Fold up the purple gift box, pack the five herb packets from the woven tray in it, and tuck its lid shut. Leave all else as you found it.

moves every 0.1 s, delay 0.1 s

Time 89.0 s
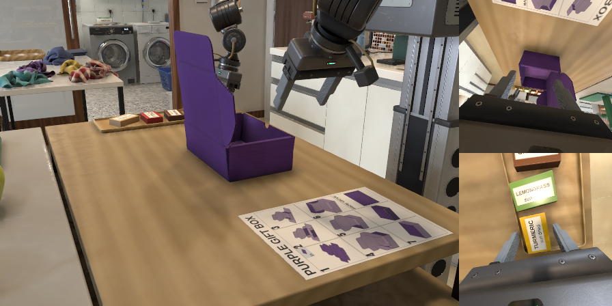C519 R492584585477597488453500588068e496483644 L532544443479582553408501462077e607471395

hold
R500500500
hold
hold
hold
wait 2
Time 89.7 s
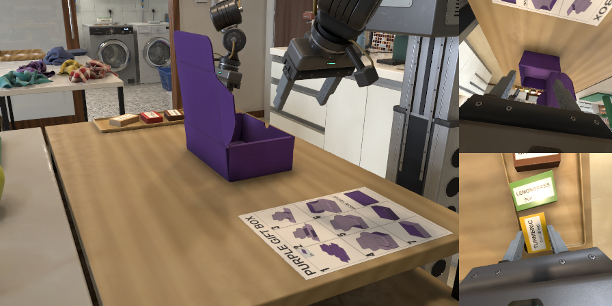C519 R492584585477597488453500588047e496482644 L532544443479582553408501462077e607471395

hold
hold
R500501501
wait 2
R501486501
R501472499e498477499
R499466487
R496469473
R493475460501501500500
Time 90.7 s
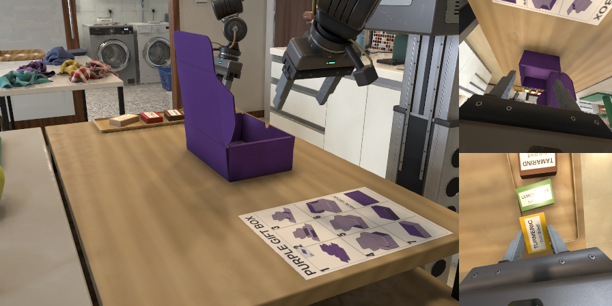C519 R492572581477597487453500588047e493473639 L532544443479582553408501462077e607471395

R490483453
R489487451
R491488454
R493489453e495490453
R496491450499501500500e497492451
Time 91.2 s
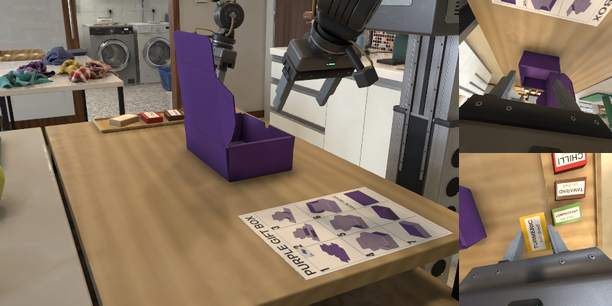C519 R487564559477597489454499589047e488468618 L532545443479582553408501462077e607471395

R501492450e500494451
R506493451e503495451
R513495454
R518497455
R522499456
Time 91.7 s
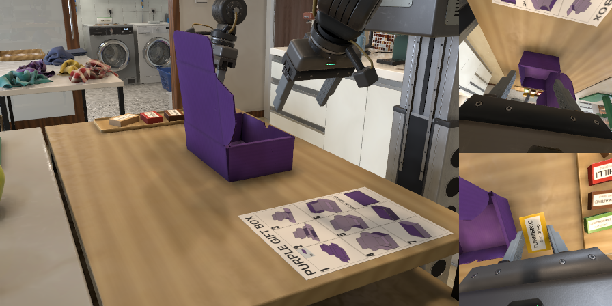C519 R489560532477597489455500589047e488464591 L532545443479582553408501462077e607471395

R523499456
R523500453 L500500500
R522501452
R522500452e523501452
R522498452
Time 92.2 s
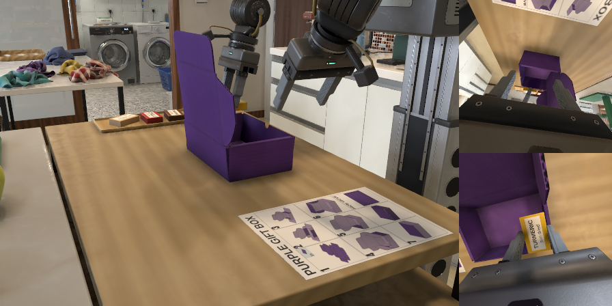C519 R501560507477597489455500589047e496467565 L532544443479582553408501462077e607471395

R522499454
R521505458
R512519465
R502534474
R494540484
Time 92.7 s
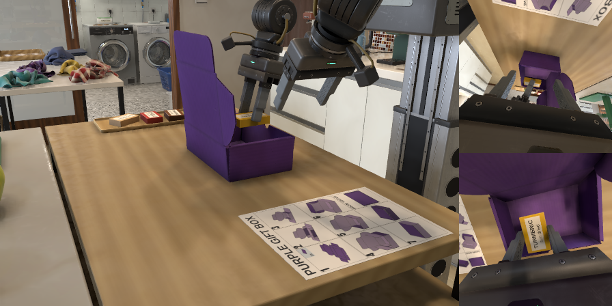C519 R512564483477597489455500589047e510471543 L532544443479582553408501462077e607471395

R490539492
R492533498
R496524500e502524501
R498513501
hold
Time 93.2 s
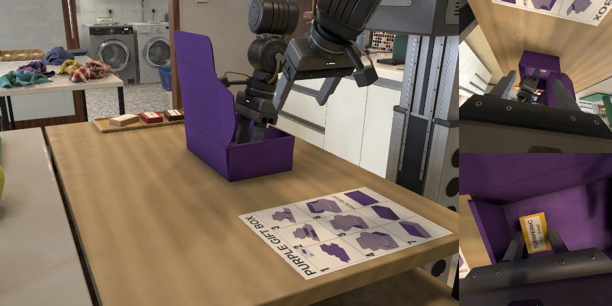C519 R509582478477597488455500589047e515486539 L532544443479582553408501462077e607471395

hold
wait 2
R500500500500500500514
R500500500500500500511
hold
hold
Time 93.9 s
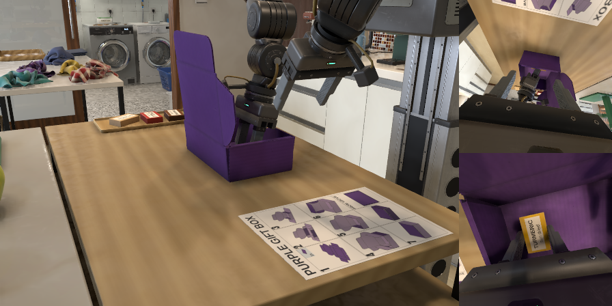C519 R508583478477597488455500589051e515487539 L532544443479582553408501462077e607471395

R501496501
R504477501
R508457501500500500540
R513449505500500500540
R512453512501500500540
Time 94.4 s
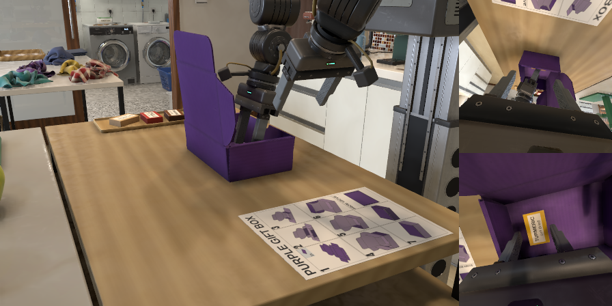C519 R510574478477597488455500589058e513481540 L532544443479582553408501462077e607471395

R500469527501500500527
R486488542e475479532
R477498549e472482540
R475500550e473489543
R476500549e474494547
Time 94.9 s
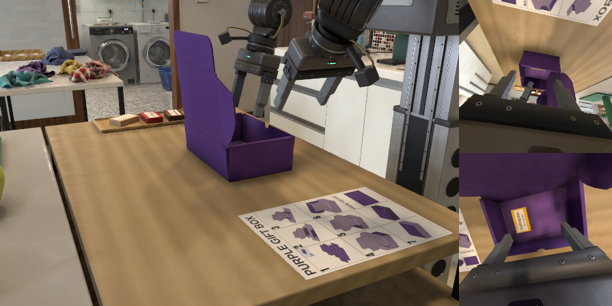C519 R508560494477596488455500589099e503467553 L532544443479582553408501462077e607471395

R476498548e477494548
R477499549e480495549
R478500550
R477500551
R477500553
